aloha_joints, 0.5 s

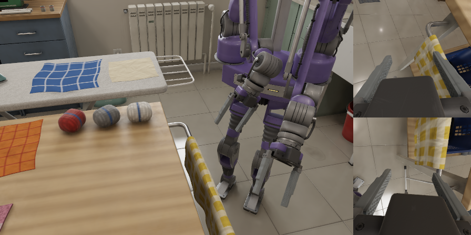R joints -36 29 150 -30 79 -1, 412 2 839, 39 -29 -88, 55 -69 47, 80. L joints 4 42 154 3 34 32, 633 220 835, 79 4 -61, 39 -81 45, 80. Torso joints 330. Camera 1156 252 1433, -68 -43 -59, -53 85 0
[0.074, 0.739, 2.687, 0.044, 0.588, 0.555, 1.00, -0.629, 0.498, 2.624, -0.530, 1.376, -0.016, 1.00, 0.330]

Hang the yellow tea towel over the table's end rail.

done
